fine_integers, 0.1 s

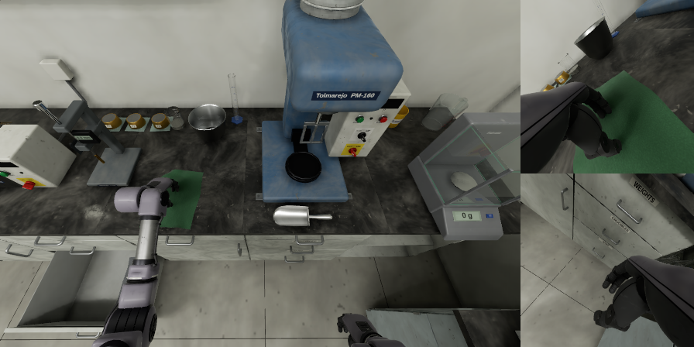R 131 -270 757, -43 0 -90, 90 0 -43, 41, tips 15 19 124, 23 75 125, 5 75 125, -11 40 66, -27 38 59. L 588 350 839, 1 -1 -100, -100 5 -1, 49, tips 15 -15 124, 23 -79 125, 5 -79 125, -11 -40 66, -27 -38 59. Base. Head 0 57. Camera 230 0 1570, 54 0 -84, 0 -100 0
13094,-26978,75722,-19713,-19737,4418,4140,1534,1887,12428,2306,7548,12511,500,7507,12527,-1131,4016,6614,-2708,3777,5913,58803,35005,83881,-21661,22738,-130,4860,1515,-1500,12449,2335,-7856,12524,500,-7863,12549,-1128,-3988,6626,-2704,-3760,5929,0,0,0,-9,10016

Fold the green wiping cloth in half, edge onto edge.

13099,-26984,75726,-19713,-19739,4419,4168,1552,1842,12478,2314,7531,12509,500,7507,12564,-1164,4006,6569,-2715,3775,5922,58804,35005,83631,-21666,22736,-127,4853,1491,-1493,12473,2310,-7889,12558,500,-7881,12553,-1132,-3922,6600,-2704,-3757,5866,0,1,0,13,10016
